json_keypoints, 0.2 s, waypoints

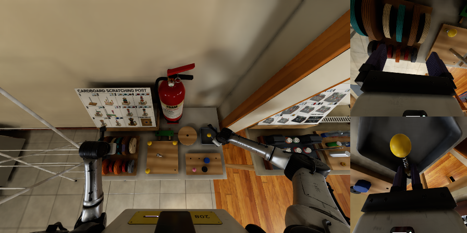R 360 -294 19, 1 0 -100, 74 -68 0, 14. L 287 347 189, 14 1 -99, 1 -100 0, 94. Base. Head 0 69. Camera 216 0 872, 36 0 -93, 0 -100 0
{"right": {"points": [359.2, -294.8, 138.8, 347.7, -282.8, 18.8, 372.9, -306.0, 18.9]}, "left": {"points": [270.7, 346.0, 308.2, 288.2, 289.8, 189.1, 286.5, 403.8, 189.7]}, "base": [0.0, 0.0, 0.000], "head": [0.001, 1.201]}

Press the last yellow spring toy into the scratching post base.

{"right": {"points": [367.2, -288.3, 138.8, 360.9, -280.6, 18.8, 375.7, -294.2, 18.9]}, "left": {"points": [270.6, 346.2, 308.0, 288.1, 290.0, 188.9, 286.5, 404.0, 189.5]}}
